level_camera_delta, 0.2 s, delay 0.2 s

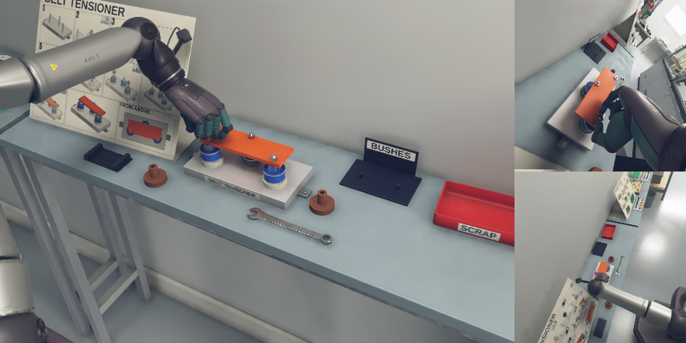R -136 680 927, 0 100 0, 89 0 -45, 8, tips 16 30 107, 18 62 108, 6 45 63, -10 43 56, -22 41 51. Base. Camera 1641, -4 64 77, 100 6 0

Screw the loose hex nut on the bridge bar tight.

R502499500499395500501t501500500i499503500m500499509r500498506l501498504 B500500500
